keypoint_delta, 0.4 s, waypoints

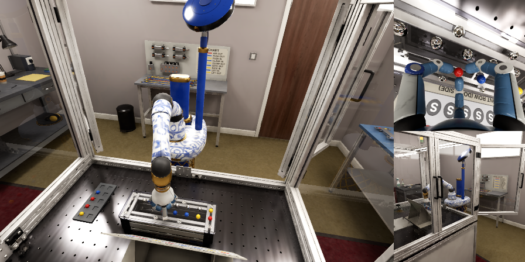R -104 743 540, 0 100 0, 96 0 -29, 25, tips 0 -21 132, 18 10 132, -18 10 132. Base. Camera 1682, 3 52 85, 100 -5 0

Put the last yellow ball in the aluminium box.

R487471501496499501505499499t500500500i501500501m500500500 B500500500
